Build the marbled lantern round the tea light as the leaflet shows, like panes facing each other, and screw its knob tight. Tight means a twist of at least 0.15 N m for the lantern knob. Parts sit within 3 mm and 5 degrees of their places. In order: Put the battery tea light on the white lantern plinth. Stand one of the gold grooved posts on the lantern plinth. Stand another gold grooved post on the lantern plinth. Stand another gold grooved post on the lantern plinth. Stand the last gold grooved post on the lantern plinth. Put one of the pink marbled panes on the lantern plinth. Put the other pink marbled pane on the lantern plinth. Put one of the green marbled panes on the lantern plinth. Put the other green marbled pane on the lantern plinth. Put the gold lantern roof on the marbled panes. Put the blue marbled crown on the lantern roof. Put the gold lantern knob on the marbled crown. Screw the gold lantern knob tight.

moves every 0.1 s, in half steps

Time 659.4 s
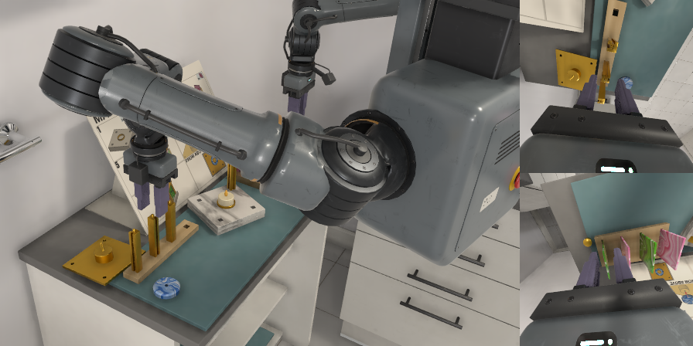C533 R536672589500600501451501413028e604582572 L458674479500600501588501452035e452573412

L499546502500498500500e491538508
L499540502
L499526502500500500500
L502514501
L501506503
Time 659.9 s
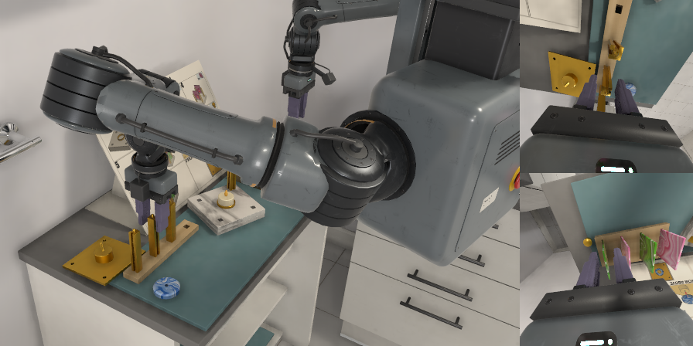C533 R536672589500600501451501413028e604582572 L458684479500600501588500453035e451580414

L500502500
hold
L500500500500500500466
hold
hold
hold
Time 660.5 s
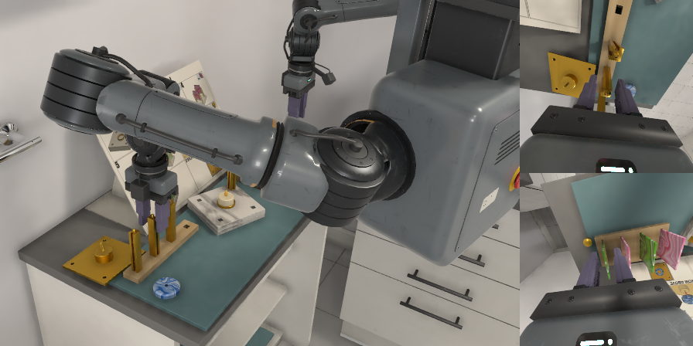C533 R536672589500600501451501413028e604582572 L458684479500600501588500453035e451580415

hold
hold
hold
hold
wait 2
L498474499
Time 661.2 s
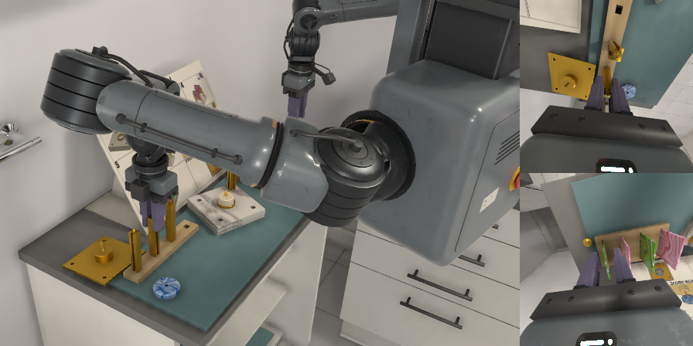C533 R536672589500600501451501413028e604582572 L458683479500600501588500453016e451580415

L498448499
L500424504500502500500
L501410514500504500500
L497410533502508501500
L495422557503512499500e521456535
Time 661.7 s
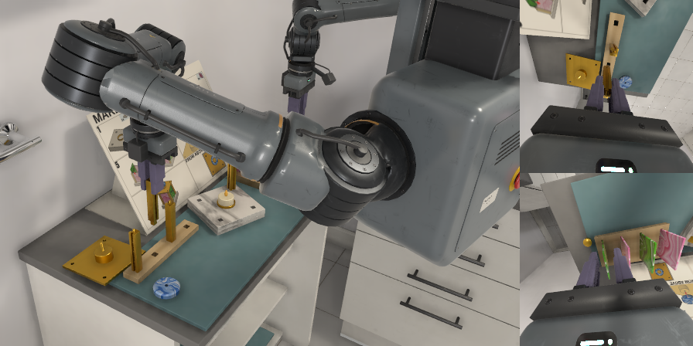C533 R536672589500600501451501413028e604582572 L458661484500600502586501449016e453570413

L495452585504518498500
L498482605507522500500
L513504606508524502500
L530514600508526502500
L551520587509526501500
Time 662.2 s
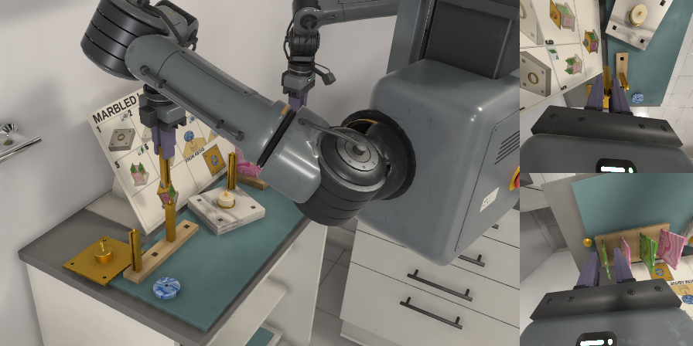C533 R536672589501600501451501413028e604582572 L462659512501600508573505431016e460568434

L570526575509524501500
L572542564506522501500
L561556558506518501500
L538564538504510500500
L515562513502504501500
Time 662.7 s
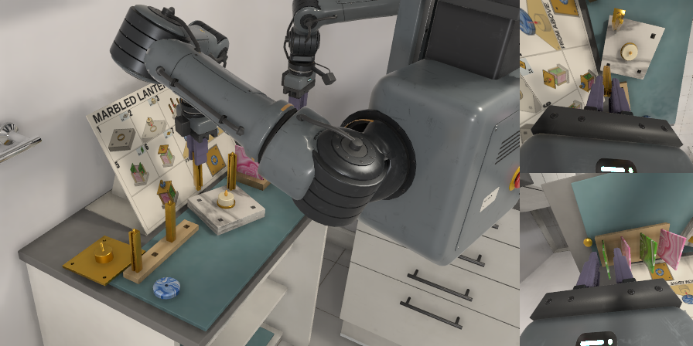C533 R536672589501600501451501413028e604582572 L477673526502599512561508421016e465576449

L503542499
L499520497
hold
hold
hold
L502504501498500503500
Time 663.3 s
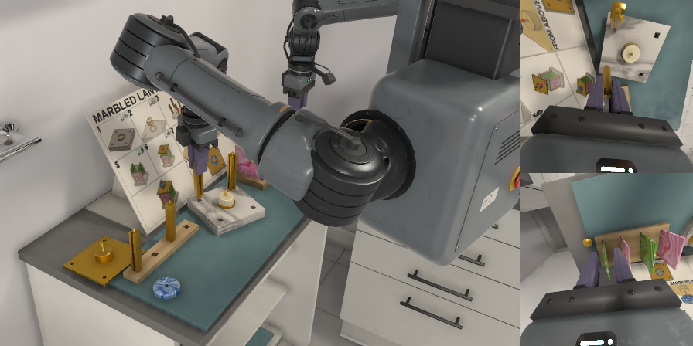C533 R536672589500600501451501413028e604582572 L477677526502599512560509421016e465579450

L504508505496500507500
L506508506496500507500
L503508502494500506500
L502506501
hold
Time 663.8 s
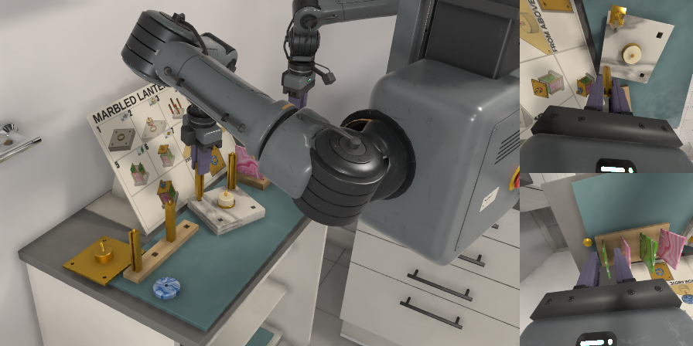C533 R536672589500600501451501413028e604582572 L478679527497600508560509420016e468579455

hold
hold
L498512499499498502500
L497516498
L497520498
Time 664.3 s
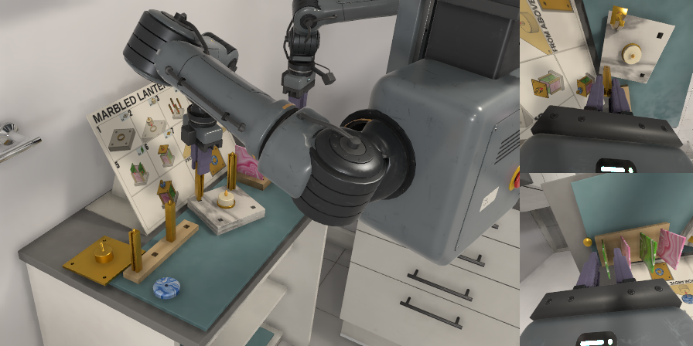C533 R536672589500600501451501413028e604582572 L478679527496600508560508421016e469579455

L498522496
L498522492
L498522487
L497522482
L498522480
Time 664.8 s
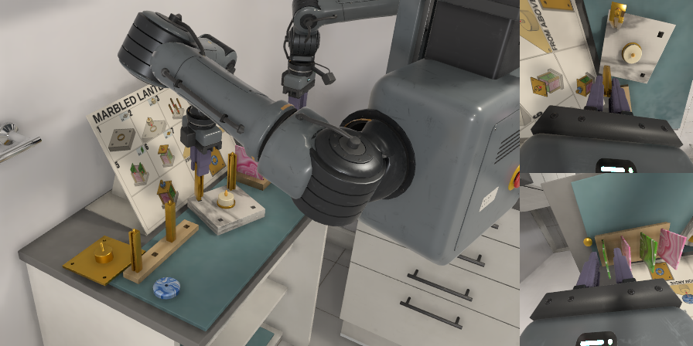C533 R536672589500600501451501413028e604582572 L477679526496599510560511421016e467579453

hold
L500524488
L501528498487500502500
L501530505483500502500
L503530502487500502500
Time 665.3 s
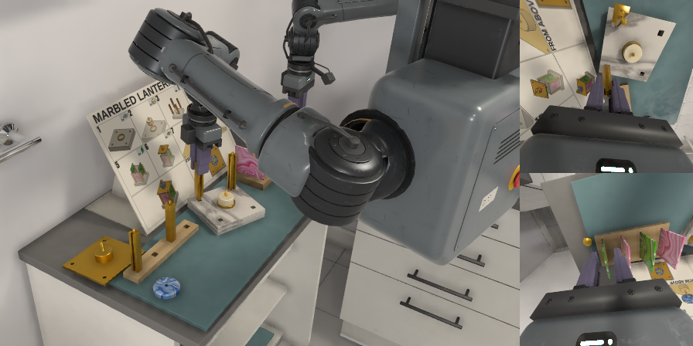C533 R536672589500600501451501413028e604582572 L477679527495600503560505420016e471579457

hold
hold
hold
L503520495
L504514493501500498500
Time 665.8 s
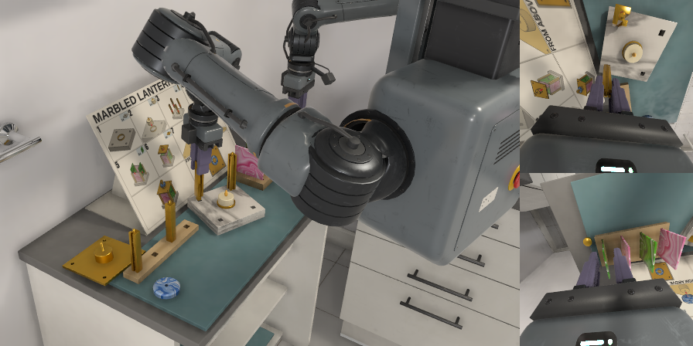C533 R536672589500600501451501413028e604582572 L477679527494600503560506420016e472579459

L503508495506500497500
L503504495509500496500
L504504498506500497500e489498487
Le499496497
hold
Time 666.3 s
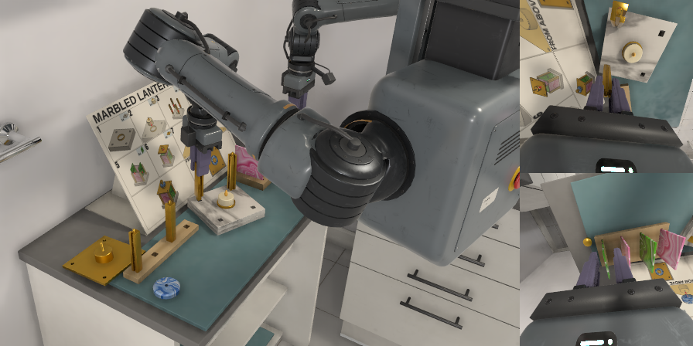C533 R536672589500600501451501413028e604582572 L477679526495600508561509421016e469578455

hold
L503508502502502497500
L504512505
L504514505
L503518502
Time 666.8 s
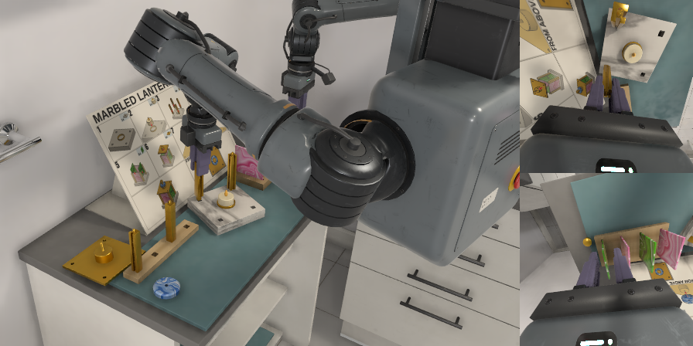C533 R536672589500600501451501413028e604582572 L477679527496600507560508421016e469579456

L503518495
L502520489
L502518485
L500518484
hold
